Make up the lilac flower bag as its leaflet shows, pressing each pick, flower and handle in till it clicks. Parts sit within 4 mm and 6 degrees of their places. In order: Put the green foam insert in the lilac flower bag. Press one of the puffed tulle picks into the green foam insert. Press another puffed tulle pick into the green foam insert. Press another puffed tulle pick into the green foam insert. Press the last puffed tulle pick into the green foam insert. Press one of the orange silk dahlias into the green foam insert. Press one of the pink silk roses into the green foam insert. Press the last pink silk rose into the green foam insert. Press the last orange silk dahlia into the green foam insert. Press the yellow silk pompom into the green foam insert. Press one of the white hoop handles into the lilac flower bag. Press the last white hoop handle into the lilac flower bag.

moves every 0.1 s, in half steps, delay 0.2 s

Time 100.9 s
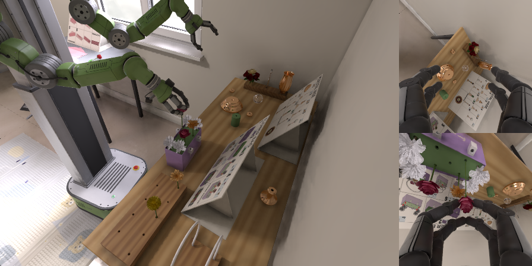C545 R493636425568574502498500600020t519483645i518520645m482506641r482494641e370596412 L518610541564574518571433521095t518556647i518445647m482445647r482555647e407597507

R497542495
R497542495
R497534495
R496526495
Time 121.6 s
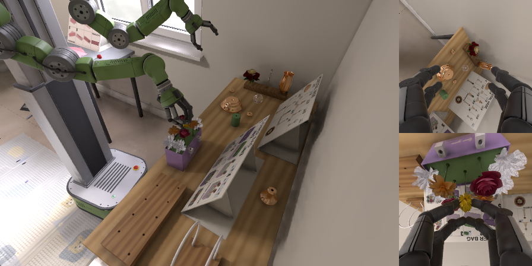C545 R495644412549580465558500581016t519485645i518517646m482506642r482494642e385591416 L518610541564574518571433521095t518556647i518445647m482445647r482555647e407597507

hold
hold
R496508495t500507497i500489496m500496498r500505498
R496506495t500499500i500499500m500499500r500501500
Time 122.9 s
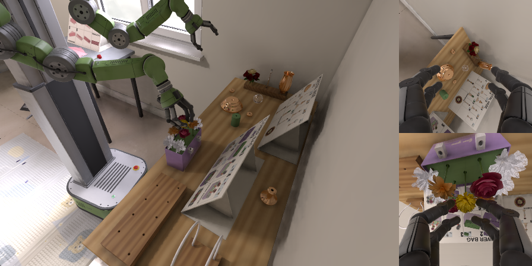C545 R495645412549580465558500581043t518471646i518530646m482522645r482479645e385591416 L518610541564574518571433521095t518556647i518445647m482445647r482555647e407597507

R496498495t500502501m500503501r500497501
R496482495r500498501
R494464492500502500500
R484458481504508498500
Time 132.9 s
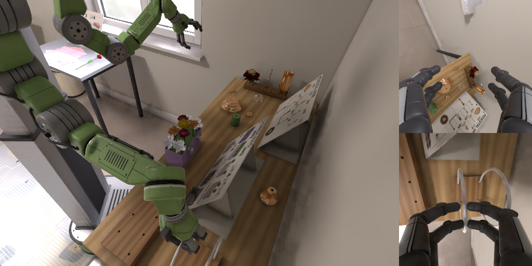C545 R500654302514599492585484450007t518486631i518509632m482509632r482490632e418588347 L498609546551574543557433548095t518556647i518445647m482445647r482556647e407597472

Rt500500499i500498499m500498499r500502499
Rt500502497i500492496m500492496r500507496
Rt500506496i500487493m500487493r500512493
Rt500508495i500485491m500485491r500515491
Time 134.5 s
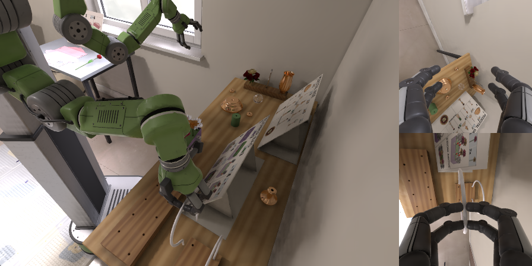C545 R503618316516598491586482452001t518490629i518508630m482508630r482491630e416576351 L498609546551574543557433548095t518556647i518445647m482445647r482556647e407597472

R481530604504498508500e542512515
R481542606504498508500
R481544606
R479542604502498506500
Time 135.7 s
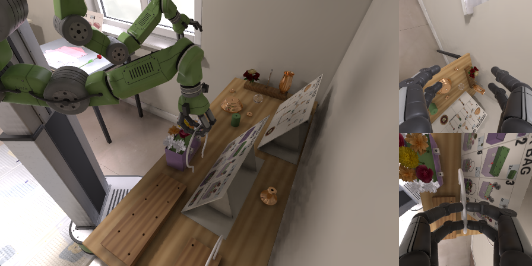C545 R508623379514599492588484456001t518490629i518508630m482508630r482491630e417576364 L498609546551574543557433548095t518556647i518445647m482445647r482556647e407597472

R487528578500498502500
R487524558
R487522536500498502500
R484518516
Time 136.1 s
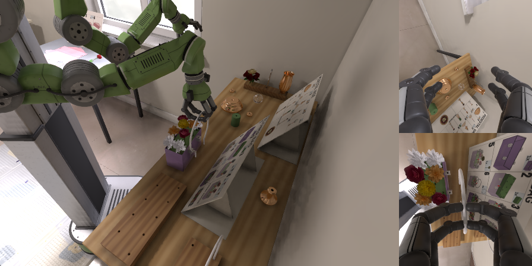C545 R510626399514599492589484457001t518490629i518508630m482508630r482491630e422575371 L498609546551574543557433548095t518556647i518445647m482445647r482556647e407597472

hold
R480518492
hold
hold
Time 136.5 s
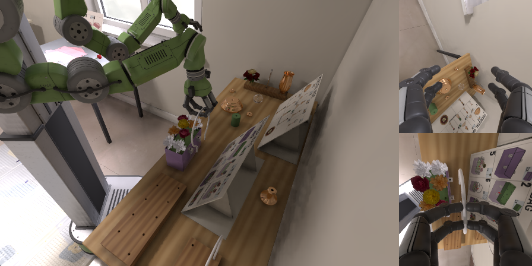C545 R511626403514599493589484457001t518490629i518508630m482508629r482491630e424574374 L498609546551574543557433548095t518556647i518445647m482445647r482556647e407597472

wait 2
R474524490
R472524490
R472524490
hold
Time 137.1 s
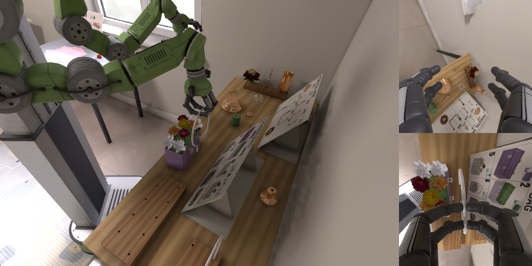C545 R511626403515599493589484457001t518490629i518508630m482508630r482491630e424574373 L498609546551574543557433548095t518556647i518445647m482445647r482556647e407597472

hold
R468526496
R462526505500500506500m500488493r500514491
R458526511
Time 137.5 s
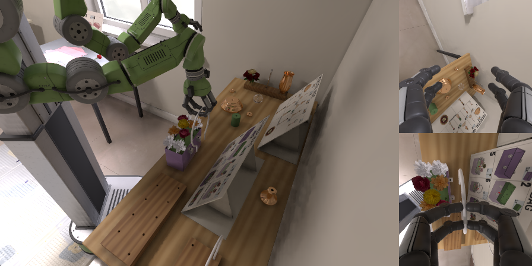C545 R510626403515599493589484457001t518490629i518508630m482508629r482491630e424574373 L498609546551574543557433548095t518556647i518445647m482445647r482556647e407597472

R456526511500500504500
R458526509500500504500
R462524505500500506500
hold
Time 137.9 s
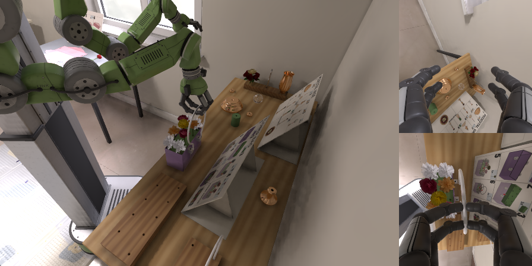C545 R507626407514599494589485457001t518490629i518508630m482508630r482491630e422575374 L498609546551574543557433548095t518556647i518445647m482445647r482556647e407597472

hold
R478522490
hold
hold
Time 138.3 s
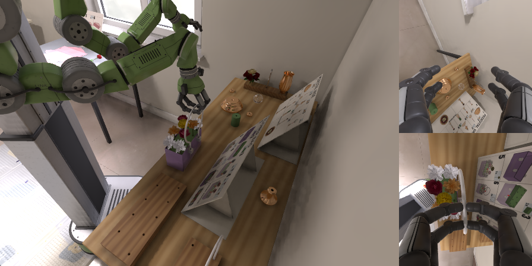C545 R504627409513599495589486457001t518490629i518508630m482508630r482491630e421574374 L498609546551574543557433548095t518556647i518445647m482445647r482556647e407597472

hold
R480518490
R480516490
hold
hold
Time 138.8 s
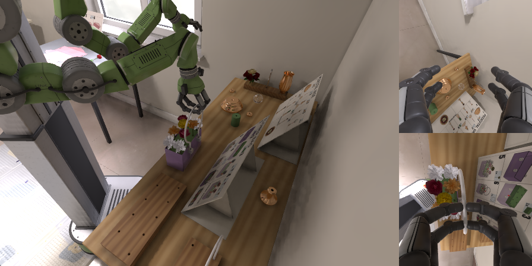C545 R504627409513599495589486457001t518490629i518508630m482508630r482491630e421574374 L498609546551574543557433548095t518556647i518445647m482445647r482556647e407597472

hold
R480524492
R480526492
R480526490
R482526490
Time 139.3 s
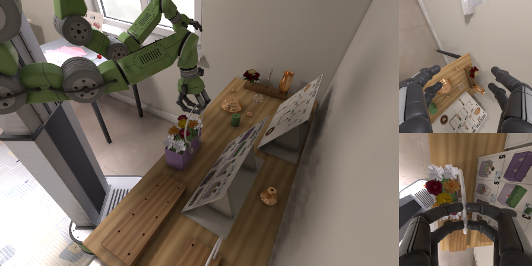C545 R504627409513599495589486457001t518490629i518508630m482508630r482491630e421574374 L498609546551574543557433548095t518556647i518445647m482445647r482556647e407597472

R482530490
R482530490
R480530492
R480532492
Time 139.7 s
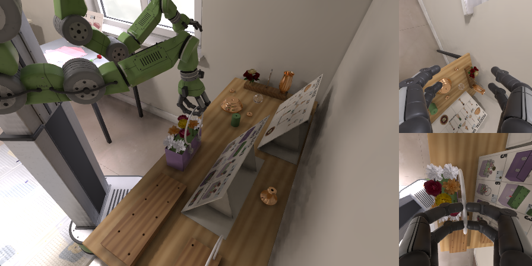C545 R505630409512599495589487457001t518490629i518508630m482508630r482491630e421575374 L498609546551574543557433548095t518556647i518445647m482445647r482556647e407597472

R482534492
R482530492500500500500
R482524492
hold
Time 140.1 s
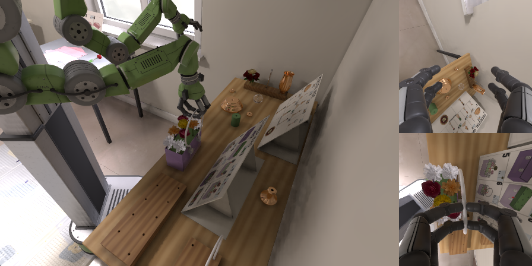C545 R505633409513599495589486457001t518490629i518508629m482508629r482491629e421577374 L498609546551574543557433548095t518556647i518445647m482445647r482556647e407597472

R480522492
R480522492
Rt500505497i500491495m500491495r500511494
Rt500502499i500497499m500496499r500504498
R478520492t500499500i500500501m500500501r500499500
Rt500499500i500501500m500501500e550512519
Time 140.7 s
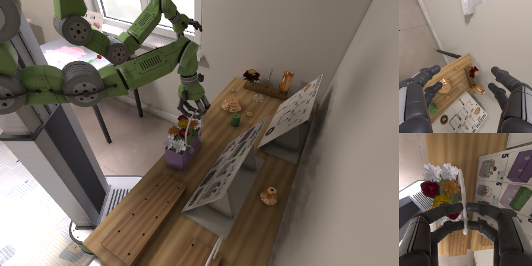C545 R505633409514599496589486457001t518490629i518508629m482508629r482491629e421577374 L498609546551574543557433548095t518556647i518445647m482445647r482556647e408597472

R480520492t500498500i500501500m500501500r500499500
Rt500497500i500502499m500502499r500498500
Rt500494500i500507500m500506500r500494500
Rt500491501i500511500m500510500r500490500
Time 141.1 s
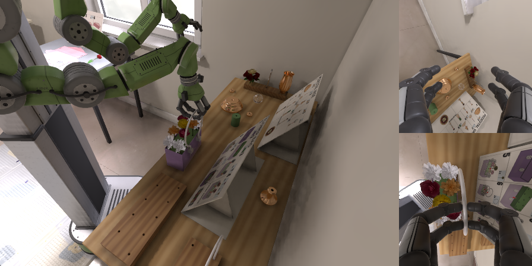C545 R505634409513599495589486457005t518488629i518510630m482510630r482490629e421578373 L498609546551574543557433548095t518556647i518445647m482445647r482556647e407597472

Rt500493501r500491501
Rm500506501
hold
hold
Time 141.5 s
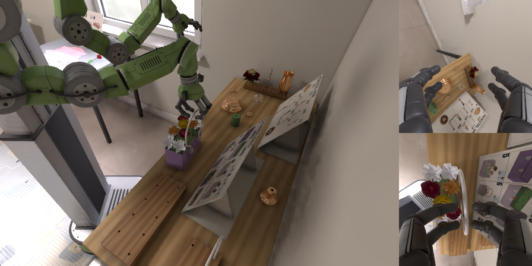C545 R505633409513599495589486457024t518480630i518519630m482519630r482481630e421578374 L498609546551574543557433548095t518556647i518445647m482445647r482556647e407597472

R482514492498500504500t500499500i500502500m500502500r500498500
R482498492t500493501i500507501m500507500r500493501
R480482490
R478480490t500495500r500495500
R476486484i500502500
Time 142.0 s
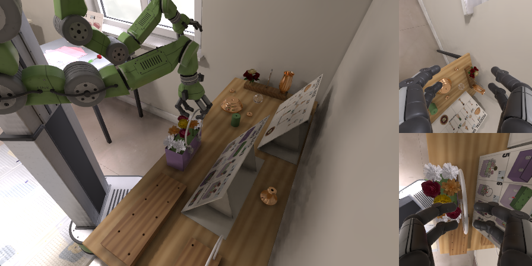C545 R505630409513599495589486456033t518475631i518524631m482524631r482476631e421576374 L498609546551574543557433548095t518556647i518445647m482445647r482556647e407597472

R476496468e546500509 Le540490521
R477504446496502506500e542504501
R477514420e536506490
R477522398496502506500e532510482
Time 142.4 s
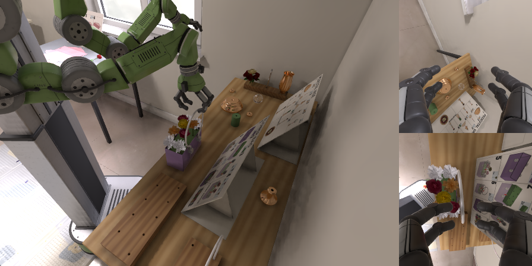C545 R505623407514599496589486456039t518472631i518527631m482527631r482472631e421574373 L498609546551574543557433548095t518556647i518445647m482445647r482556647e407597472

R474530386e532518480 Le540492521
R474532386496502506500
R474534388496502508500
R474532390496502508500
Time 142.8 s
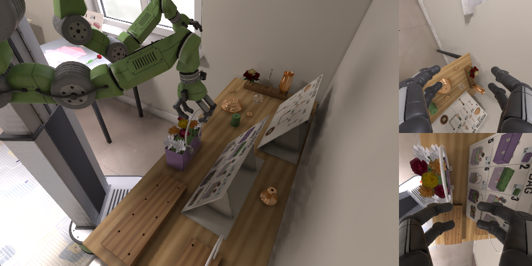C545 R506621389514599495588486455040t518472631i518527631m482528631r482472631e418575367 L498609546551574543557433548095t518556647i518445647m482445647r482556647e407597472

R475532392498502506500
R477530394498502506500
R479528396498502506500
R481526396498504504500
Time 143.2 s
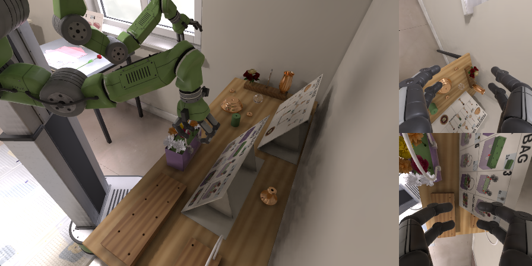C545 R508622363513599495588486454040t518472631i518527631m482528631r482472631e416577360 L498609546551574543557433548095t518556647i518445647m482445647r482556647e407597472

R483528396
R485530400
R489536402500502502500
R493542402
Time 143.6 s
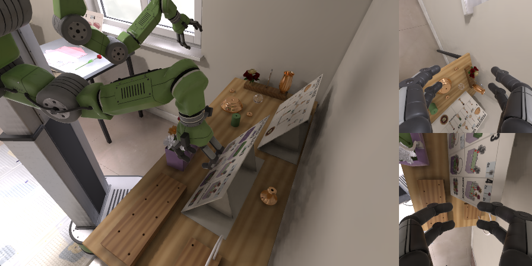C545 R509623340513599494587486453040t518472631i518527631m482528631r482472631e419577355 L498609546551574543557433548095t518556647i518445647m482445647r482556647e407597472

R495548406498502500500
R499550408498502498500
R503550408498502498500
R505548410498502496500
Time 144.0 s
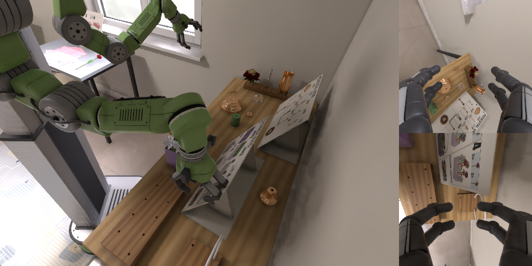C545 R510629321512599494587487452040t518472631i518527631m482528631r482472631e422579350 L498609546551574543557433548095t518556647i518445647m482445647r482556647e407597472

R501546420496502498500
R499540432498502498500
R499528452498502498500
R498520472
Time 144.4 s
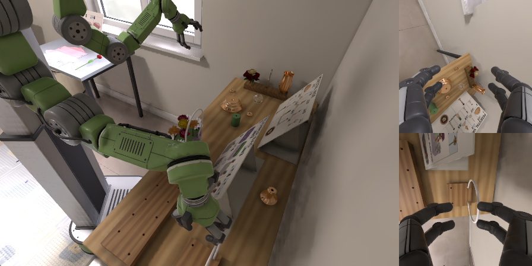C545 R512639302512599493586486451040t518472631i518527631m482528631r482472631e428582342 L498609546551574543557433548095t518556647i518445647m482445647r482556647e407597472

R494510488e556498479 Le540490521
hold
hold
R494504504
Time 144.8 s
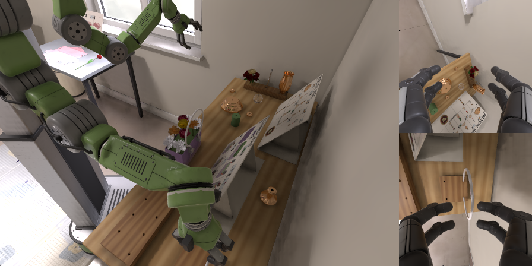C545 R513643294513599493586485450040t518472631i518527631m482528631r482472631e430583339 L498609546551574543557433548095t518556647i518445647m482445647r482556647e407596472

hold
hold
R494502502
R496500504
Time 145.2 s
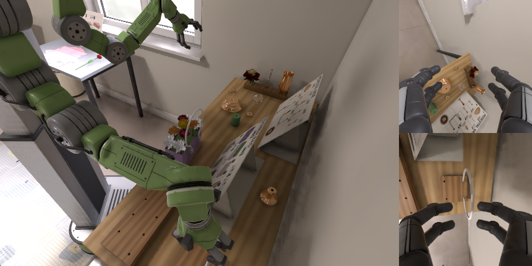C545 R513643294513599492585485450040t518472631i518527631m482528631r482472631e430583339 L498609546551574543557433548095t518556647i518445647m482445647r482556647e407596472

R496502506
R494504504
hold
hold
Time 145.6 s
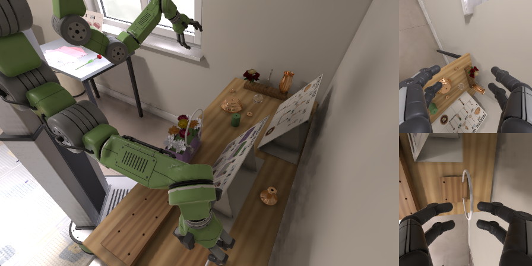C545 R513643295513599492585485450040t518472631i518527631m482528631r482472631e430583339 L498609546551574543557433548095t518556647i518445647m482445647r482556647e407596472

R498516496t500506500i500496500m500496500r500504500
R504530494t500507500i500495500m500495500r500505500
R506540492i500495500m500495500r500505500
R504544494i500495500m500495500r500505500
R498540498t500501500
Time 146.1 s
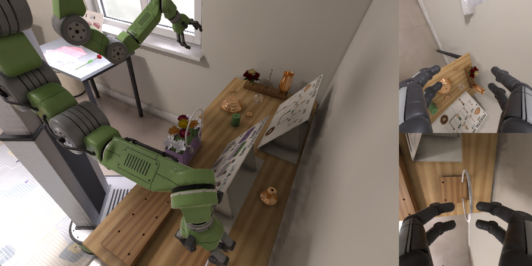C545 R514646294513599492585485450032t518476631i518525631m482525631r482475631e432584338 L498609546551574543557433548095t518556647i518445647m482445647r482556647e407596472

R494530500t500501500
R492516502t500499499i500497499m500497499r500503499
Rt500503498i500492497m500492497r500507497
Rt500499500i500499500m500499500r500501500
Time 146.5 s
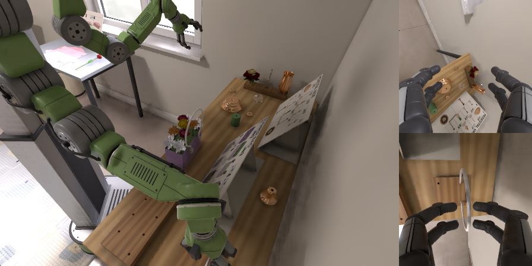C545 R517654292513599492585485450025t518479631i518520631m482520631r482480630e434585337 L498609546551574543557433548095t518556647i518445647m482445647r482556647e407596472

Rt500502501i500499501m500499501r500501501
Rt500504502i500497502m500497502r500503502
Rt500505501
Rt500505500i500495500m500495500r500505500
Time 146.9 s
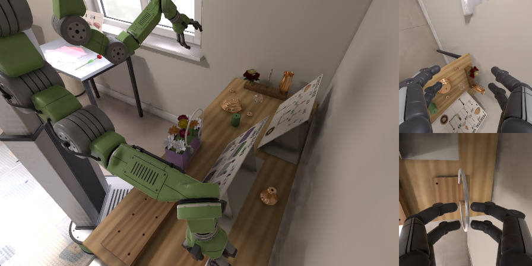C545 R517653292514599492585484450020t518480630i518517630m482517630r482483630e434585337 L498609546551574543557433548095t518556647i518445647m482445647r482556647e407596472

Rt500505500i500494500m500494500r500505500
Ri500494500m500494500r500505500
Rt500504500i500495500m500495500r500505500
Rt500504500i500494500r500501500
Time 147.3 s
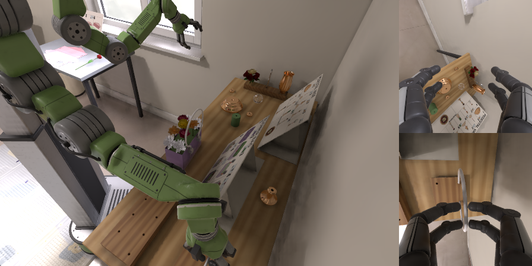C545 R517653292514599492585484450009t518486631i518511631m482512631r482488631e434585337 L498609546551574543557433548095t518556647i518445647m482445647r482556647e407596472

Rt500504499i500500499m500500499r500500499
Rt500502497i500494496m500493496r500506496
Rt500505495i500489492m500488492r500512493
Rt500508494i500484490m500484490r500516491
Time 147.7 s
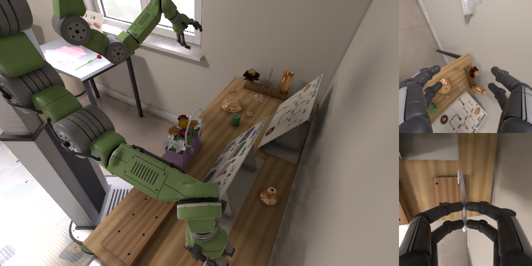C545 R517653292514599492585484450002t518490632i518508632m482509632r482489631e434585337 L498609546551574543557433548095t518556647i518445647m482445647r482556647e407596472

R484510506i500486491m500486491
R484492504
R486470504
R488442504
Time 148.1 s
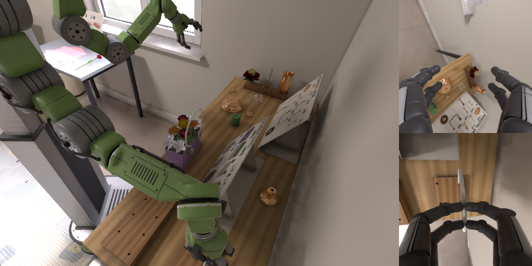C545 R517653292514599492585484450001t518490630i518507630m482507630r482490631e434585337 L498609546551574543557433548095t518556647i518445647m482445647r482556647e407596472

R486424506
R484426506
R480442506
R482464506
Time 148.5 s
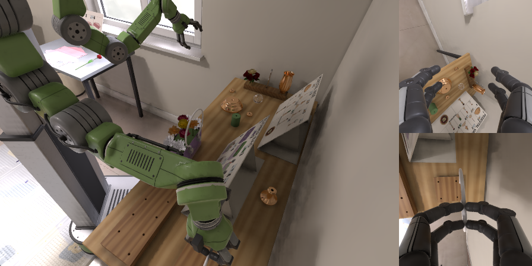C545 R518635292515598491585483451001t518490630i518507630m482507630r482490631e434580337 L498609546551574543557433548095t518556647i518445647m482445647r482556647e407596472

R484484506
R484500506
hold
hold
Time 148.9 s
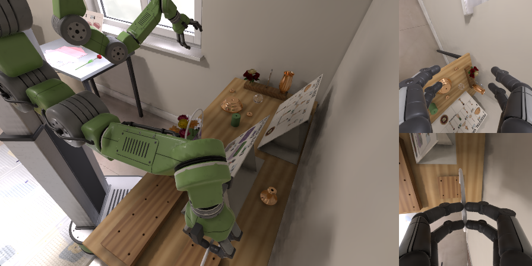C545 R518625292514599491585484450001t518490630i518507630m482507630r482490631e435575336 L498609546551574543557433548095t518556647i518445647m482445647r482556647e407596472

hold
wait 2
R486510504
hold
hold
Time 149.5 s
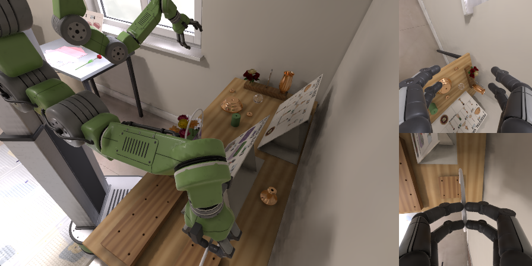C545 R517626292514599492585484450001t518490630i518507630m482507630r482490631e434575336 L498609546551574543557433548095t518556647i518445647m482445647r482556647e407596472

hold
B498502498
B491509492
B483519483
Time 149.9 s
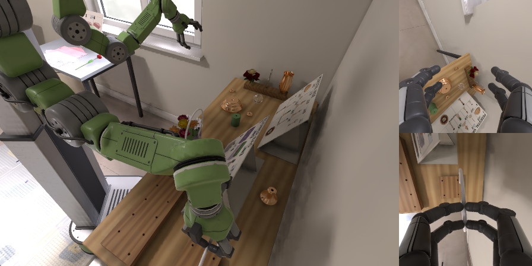C545 R517626292513599492585484450001t518490630i518507630m482507630r482490631e434575337 L498609546551574543557433548095t518556647i518445647m482445647r482556647e407596472

R480506508 B474529475
R473508517 B468536469
R467520522 B463542464
R470532521504502504500 B460546460
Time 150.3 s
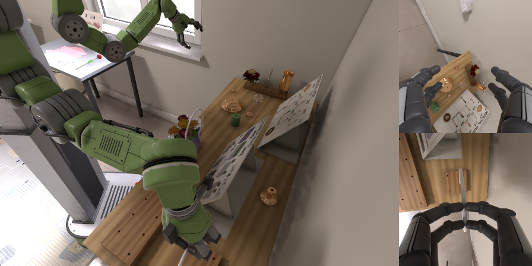C545 R503625291514599491582483445001t518490630i518507630m482507630r482490631e424574341 L498609547553574541560433544095t518556647i518445647m482445647r482556647e403596477

R478538517 B459547459
R487526510 B461545461
R496512501 B464541464
R505502495 B467536467
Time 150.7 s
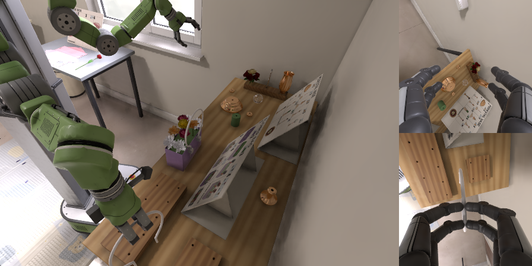C545 R467627300512599490575485435001t518490630i518507630m482507630r482490631e398576356 L495609552558574533564433537095t518556647i518445647m482445647r482556647e393596493

R517512474500500500500 B465533468
R522524455 B468529477
R516514460i500487493m500486492r500515490 L510490462 B486512492
R522520462
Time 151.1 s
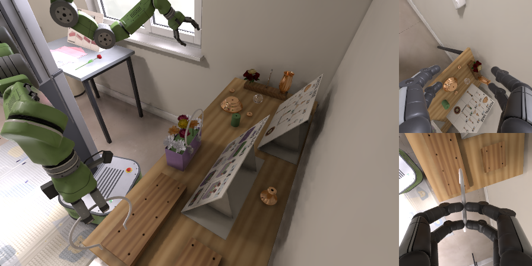C545 R441624310512599488568483429001t518490630i518507630m482507630r482491631e381574364 L492610560561574527567433532095t518556647i518445647m482445647r482556647e389596506

hold
hold
R509508495
R498496509
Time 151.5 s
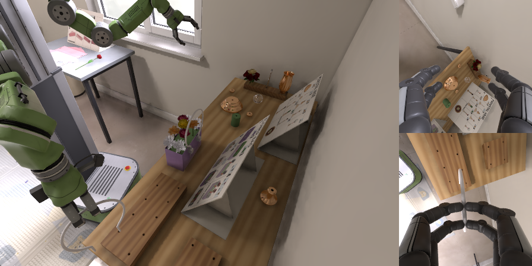C545 R443627305511599489568485428001t518490630i518506631m482507631r482491631e382572362 L495609554561574528568433531095t518556647i518445647m482445647r482556647e389596506

hold
R496498501 L490500503
hold
hold
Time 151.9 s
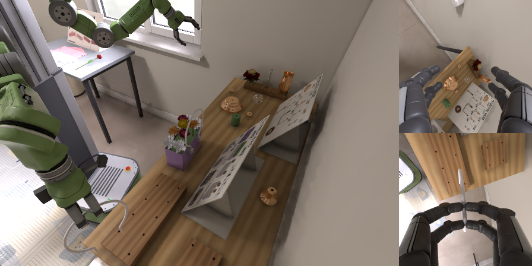C545 R443625307511599488568484429001t518490630i518506631m482507631r482491631e382573363 L494609557561574527567433532095t518556647i518445647m482445647r482556647e389596506

R506512507500496500500 L501498489
R501506537500492500500 L496498495500500500500
R496500572500488500500
R493498596500486500500
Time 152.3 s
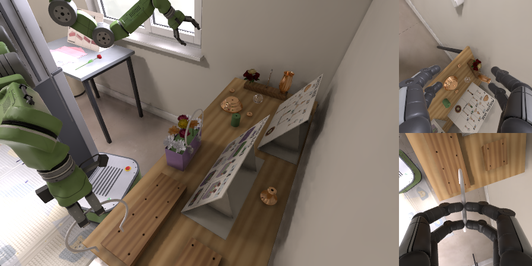C545 R443626308512599489569484430001t518490630i518506631m482507631r482491631e382573363 L494609555561574528567433531095t518556647i518445647m482445647r482556647e389596506

R494502606502484501500
R496506606502482501500
R499508602502482501500
R498508601503482503500
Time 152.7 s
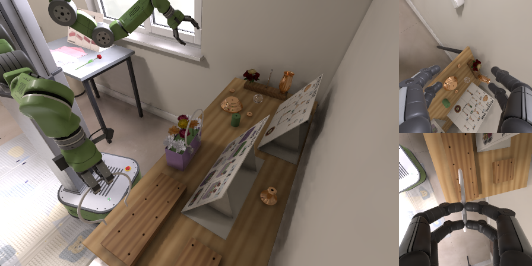C545 R442625330513599489577483438001t518490630i518506631m482507631r482491631e376578376 L493609557561574527567433532095t518556647i518445647m482445647r482556647e389596506

R497506601505482503500
R495504604504482501500
R500504606502484501500e469504557 Le524494524
R507504607502486501500e483510547 Le524492524
